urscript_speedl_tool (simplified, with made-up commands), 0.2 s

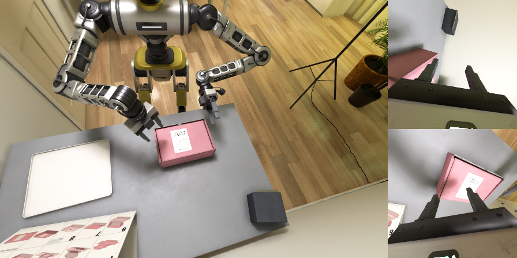R -121 623 325, 29 96 -3, 61 -16 77, 66. L 135 644 408, 27 20 -94, 6 -98 -19, 66. Base. Camera 801, 6 87 48, 100 -6 0

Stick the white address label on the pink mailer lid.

right: speedl(in_tool([0.016, -0.046, -0.050, 0.00, 0.00, 0.00]), a=5)
right: rq_move(102)
left: speedl(in_tool([0.000, 0.000, 0.000, 0.00, 0.00, 0.00]), a=5)
left: rq_move(103)
set_base([0.000, 0.000, 0.00])
